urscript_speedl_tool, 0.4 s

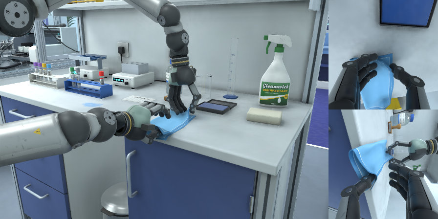R -16 277 733, 55 27 79, 16 -96 22, 31, tips 0 -28 146, 23 21 147, 0 21 147, -23 21 146. L 74 285 886, 13 99 -10, 79 -17 -59, 27, tips 0 23 145, 23 -21 147, 0 -21 147, -23 -21 147. Camera 1176, 0 31 95, 100 0 0

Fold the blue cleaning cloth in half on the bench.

speedl(in_tool([-0.071, -0.007, -0.040, 0.00, 0.00, 0.00]), a=5) # right
rq_move(189) # right
set_thumb([0.000, 0.010, -0.003]) # right
set_index([0.000, 0.000, 0.000]) # right
set_middle([0.000, 0.000, 0.000]) # right
set_ring([0.000, 0.000, 0.000]) # right
speedl(in_tool([0.001, 0.070, -0.045, 0.00, 0.00, 0.00]), a=5) # left
rq_move(199) # left
set_thumb([0.000, 0.000, 0.000]) # left
set_index([0.000, 0.000, 0.000]) # left
set_middle([0.000, 0.000, 0.000]) # left
set_ring([0.000, 0.000, 0.000]) # left
